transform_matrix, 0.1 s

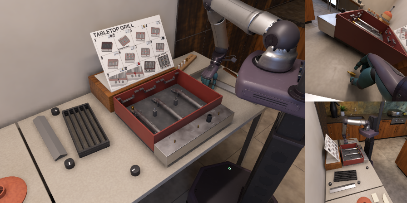R 322 -216 27, -18 7 -98, 36 93 0, 16, tips 15 25 124, 16 68 126, 7 44 75, -10 40 66, -21 39 60. Base. Camera 57 907 833, 39 -67 -64, -86 -51 1
matrix: -0.915 0.363 -0.176 0.322 0.356 0.932 0.071 -0.216 0.190 0.002 -0.982 0.027; gripper: 0.016; thumb: 0.015 0.025 0.124; index: 0.016 0.068 0.126; middle: 0.007 0.044 0.075; ring: -0.010 0.040 0.066; little: -0.021 0.039 0.060
base: 0.000 0.000 0.000

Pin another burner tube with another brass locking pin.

matrix: -0.862 0.363 -0.354 0.322 0.335 0.932 0.142 -0.216 0.381 0.004 -0.925 0.026; ring: -0.010 0.040 0.065
